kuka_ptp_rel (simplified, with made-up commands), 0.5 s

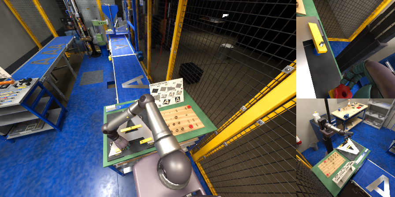R joints -3 87 56 88 121 -84 39, 343 226 90, 1 0 -100, -75 -66 -1, 33, tips 16 22 124, 23 71 125, 5 70 124, -10 43 56, -22 42 51. Torso joints 910. Base. Camera 20 133 946, 66 -20 -72, -29 -96 0

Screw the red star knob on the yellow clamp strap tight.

PTP_REL {A1 16.14, A2 -0.85, A3 -0.85, A4 9.22, A5 9.40, A6 27.12, A7 33.72}
GRIP(17.7)
SET_thumb({thumb_x -2.9, thumb_y -14.6, thumb_z 9.1})
SET_index({index_x 1.2, index_y 6.9, index_z 2.2})
SET_middle({middle_x 0.7, middle_y 6.1, middle_z 3.1})
